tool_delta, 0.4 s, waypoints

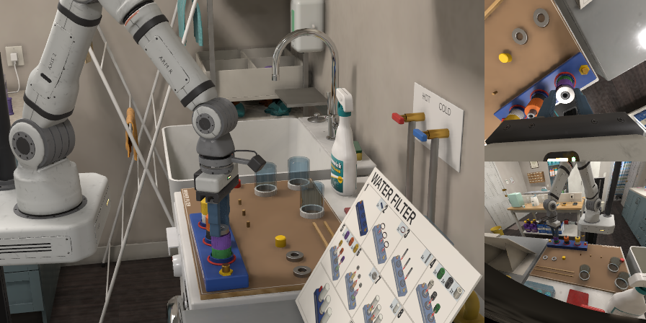R -63 592 1315, 0 100 0, -35 0 -94, 36. Base. Camera 708, -1 33 94, 100 3 0

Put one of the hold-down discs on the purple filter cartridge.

R500500500500500500515 B500500500
